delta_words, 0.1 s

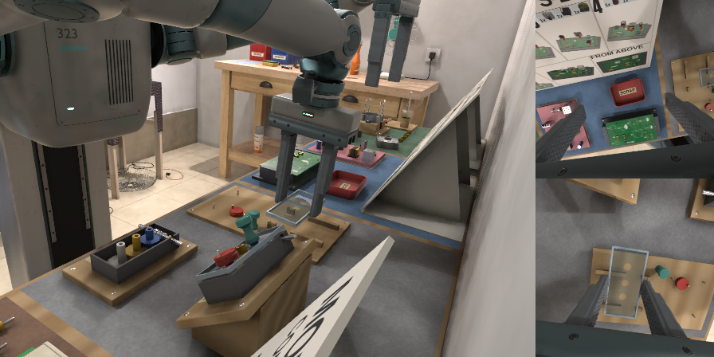R 72 266 562, -5 100 3, -86 -6 51, 54. L 243 81 783, 0 100 0, -57 0 -82, 128. Camera 342, 3 38 93, 100 -8 0

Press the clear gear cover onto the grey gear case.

R left 56 up 3 near 24 tipaway 2 tipleft 3 close 12 L near 1 tipaway 0
